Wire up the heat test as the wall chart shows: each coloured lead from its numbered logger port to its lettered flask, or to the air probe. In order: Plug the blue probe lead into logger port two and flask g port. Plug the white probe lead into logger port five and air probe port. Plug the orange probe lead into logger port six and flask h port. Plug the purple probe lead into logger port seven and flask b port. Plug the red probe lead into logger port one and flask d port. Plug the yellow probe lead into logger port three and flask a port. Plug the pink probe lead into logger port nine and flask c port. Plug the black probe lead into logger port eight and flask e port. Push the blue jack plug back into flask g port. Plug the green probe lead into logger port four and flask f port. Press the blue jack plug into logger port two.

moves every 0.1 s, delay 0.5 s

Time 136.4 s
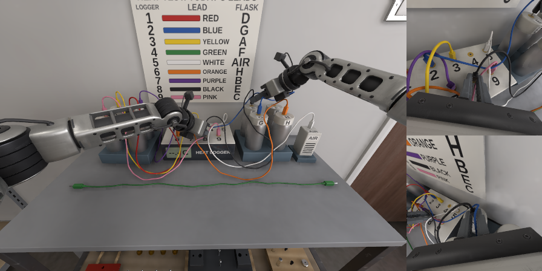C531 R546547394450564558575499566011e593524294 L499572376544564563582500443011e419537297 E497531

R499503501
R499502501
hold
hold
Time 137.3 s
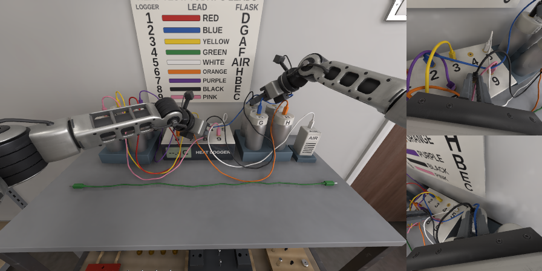C531 R546549394450565558575499566011e593525294 L499572376544564563582500443011e419537297 E497531

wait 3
R500500500500500500514
R500500500500500500513
hold
hold
R500500500
R502499498
R504496496
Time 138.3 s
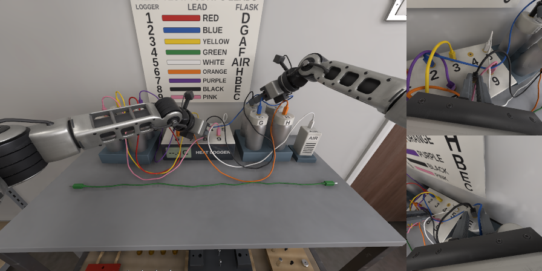C531 R546549394450565558575499566025e593525294 L499572376544564563582500443011e419537297 E497531

R506492493
R507488491
R509484490499500500500
R508480490498500499500
R506476491498500498500
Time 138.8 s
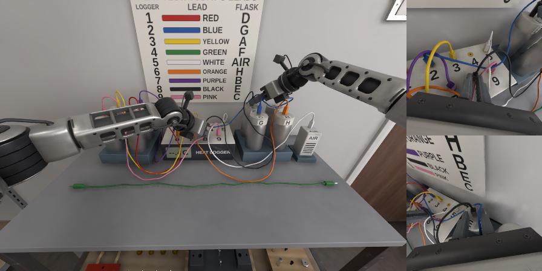C531 R547549394450565558575499566024e593525294 L500572376544564563582500443011e419537297 E497531

R505474492497500497500
R504472493495500496500
R503472492495500496500
R501475491496500496500
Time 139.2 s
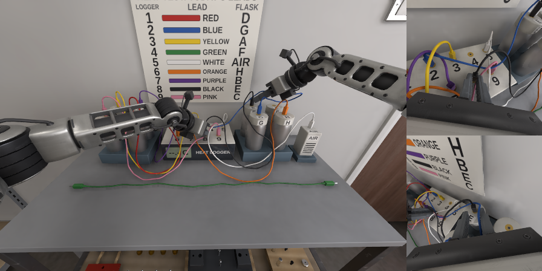C531 R550544390450565557576500566024e597522291 L499572376544564563582500443011e419537297 E497531

R501478491496500497500
R500482492496500497500
R500486494497500497500
R499492497498500498500
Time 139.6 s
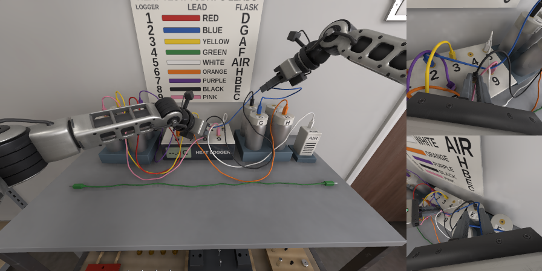C531 R552533387453570554576500565024e595516290 L499572376544564563582500443011e419537297 E497531

R499496498
hold
R500499500
R500500501
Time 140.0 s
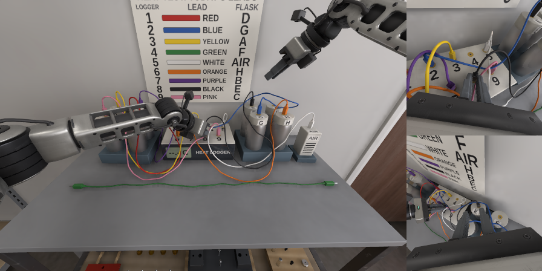C531 R553523383457575550576500566024e592510291 L499572376544564563582500443011e419537297 E497531

hold
hold
hold
hold
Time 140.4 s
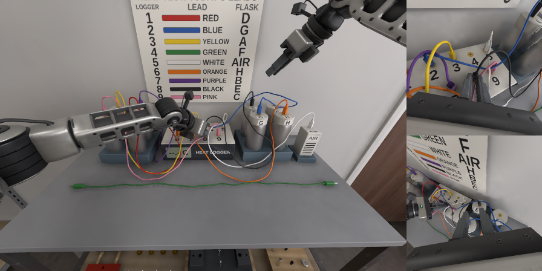C531 R553520381458577549576500566024e590508291 L499572376544564563582500443011e419537297 E497531

hold
R498501494501504500500
R496503486502509501500
R495505477503514501500
R493508471504517502500
R491513468505517502500
R492520469504517502500e521499477
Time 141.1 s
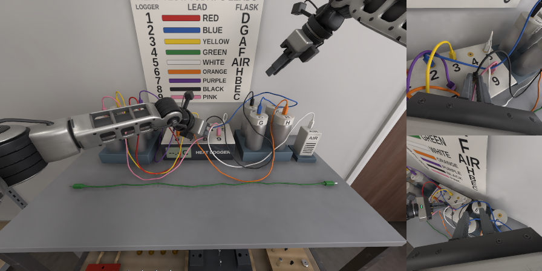C531 R552520381458577549576500565024e590508291 L499572376544564563582500443011e419537297 E497531

R493528479504518502500e513501485
R495533491504518502500
R497533501504517503500
R498527506504516503500
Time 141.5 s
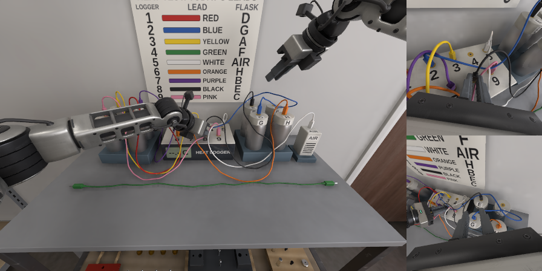C531 R550523371469573561588498547024e602508282 L499572376544564563582500443011e419537297 E497531

R498519508503512501500
R498511508501507501500
R499506505500503501500
hold
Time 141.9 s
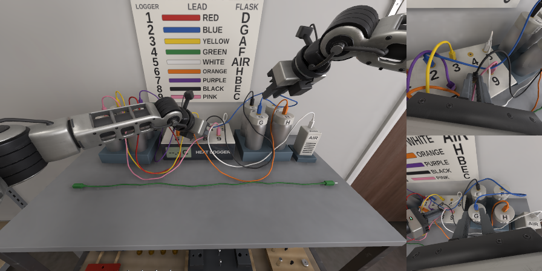C531 R548535364485567572597498522024e608509276 L499572376544564563582500443011e419537297 E497531

hold
hold
R500500500
hold
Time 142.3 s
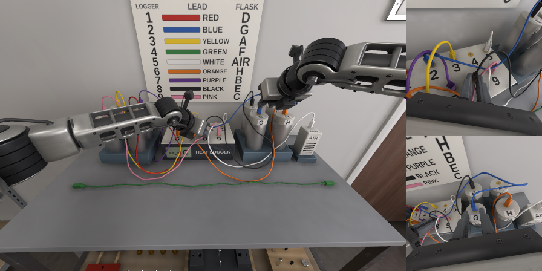C531 R547542366494564576600500508024e606511279 L499572376544564563582500443011e419537297 E497531

hold
R499505506500500499503
R498509511500500499497
R498511512
R499509510
R499506508
R499504506
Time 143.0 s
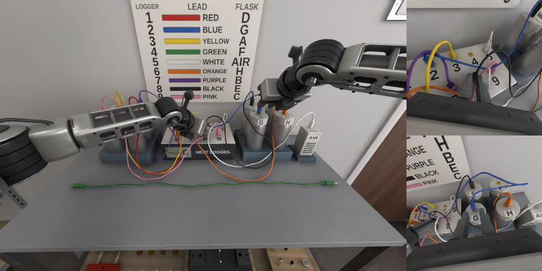C531 R547542367495564576600500507024e606511279 L499572376544564563582500443011e419537297 E497531

hold
R500501501
R500500500500500500479
hold
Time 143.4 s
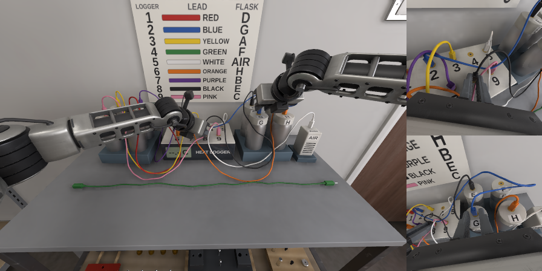C531 R546546372495564576600499507021e604512282 L499572376544564563582500443011e419537297 E497531

R500500500
hold
hold
R500502500
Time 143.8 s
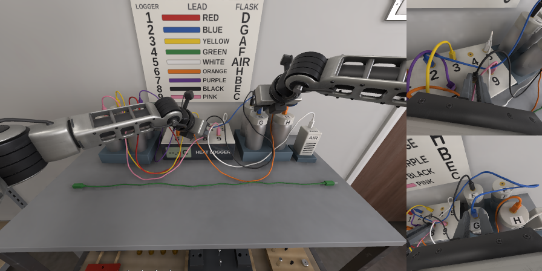C531 R546547373495564576600499507021e603513283 L499572376544564563582500443011e419537297 E497531

R500504500
R500507500
R500512501
R500516501e499502502
R500518501e499502502
R500517500
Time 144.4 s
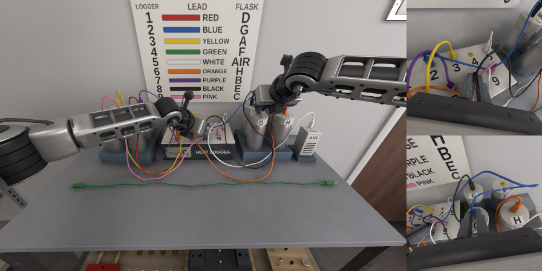C531 R546547373495564576600499507011e603513283 L499572376544564563582500443011e419537297 E497531

R500516500
R500511500
R500505500
R500504500
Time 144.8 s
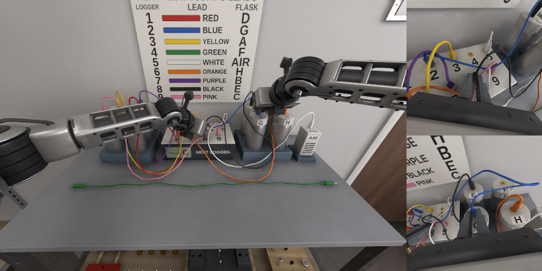C531 R546548373495563578600500507011e603514283 L499572376544564563583500443011e419537297 E497531

R500503500
hold
hold
R500501500
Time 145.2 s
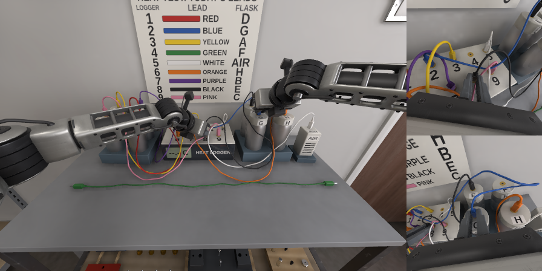C531 R546548373495562578600500507011e604514283 L500572376544564564582500443011e419537297 E497531

R500500500
R500499500
hold
hold
hold
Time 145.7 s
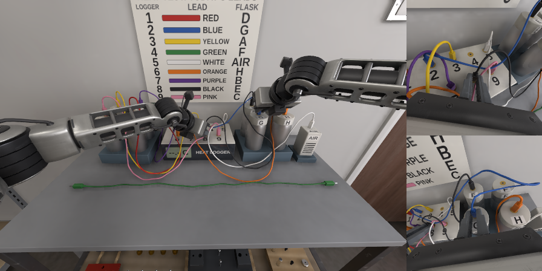C531 R546548373495564577600500507011e603513283 L500572376544564563582500443011e419537297 E497531

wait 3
R499498499
hold
hold
R500497499
R500495499
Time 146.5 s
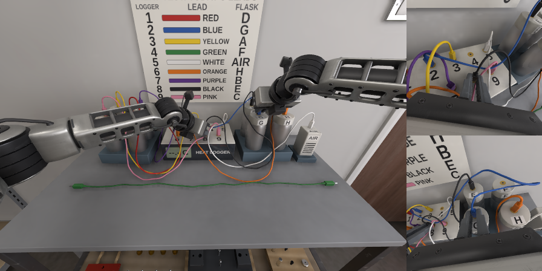C531 R546548373495564576600500507011e603513283 L499572376544564563582500443011e419537297 E497531

R499494499
R499493499
R499493499
hold
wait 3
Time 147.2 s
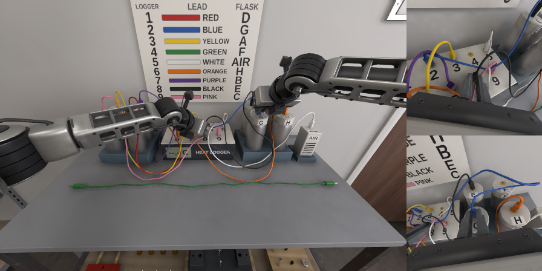C531 R546548373495565576600499507011e603513283 L499572376544564563582500443011e419537296 E497531

R500497500
R500494501
R500492501
R500494501
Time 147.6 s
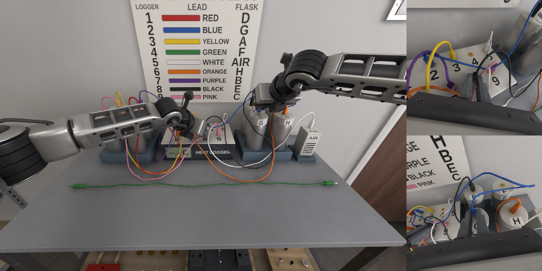C531 R546546373495564576600499507011e603512283 L499572376544564563582500443011e419537297 E497531

R500496501
hold
R500502500
R500503500
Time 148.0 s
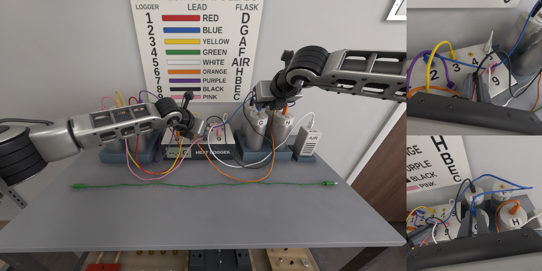C531 R546545373495564576600499507011e603512283 L499572376544564563582500443011e419537297 E497531

R500505500
R499506501
R500507501
R500509501
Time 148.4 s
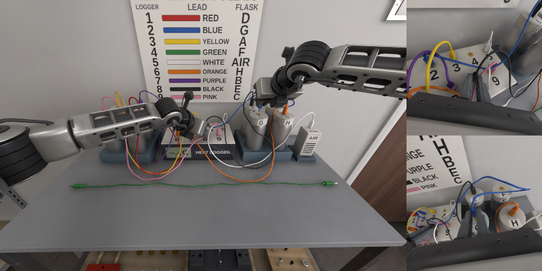C531 R546543373495564576600499507011e602511283 L499572376544564563582500443011e419537297 E497531

R500512500
R500517500
R500523500e500503501
R501528500
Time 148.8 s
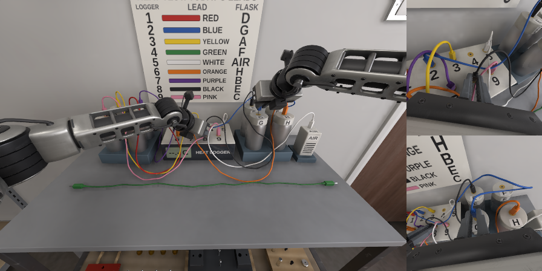C531 R546544373495564576600499507011e602512283 L499572376544564563582500443011e419537297 E497531

R500522501
R500515501
R500509500
R500503500
